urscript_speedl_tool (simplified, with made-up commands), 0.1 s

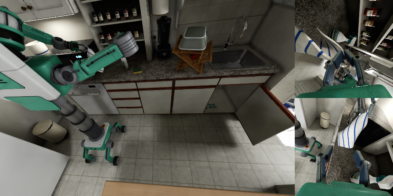R -428 401 933, -81 55 20, 6 -26 96, 59. L -619 371 1017, 63 53 58, 8 -78 63, 3. Base. Camera 1581, -9 75 66, 99 12 0

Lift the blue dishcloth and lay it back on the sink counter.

right: speedl(in_tool([0.000, 0.000, 0.000, 0.00, 0.00, 0.00]), a=5)
right: rq_move(125)
left: speedl(in_tool([-0.004, 0.029, 0.028, -0.31, 0.01, 0.40]), a=5)
left: rq_move(255)
set_base([0.000, 0.000, 0.00])
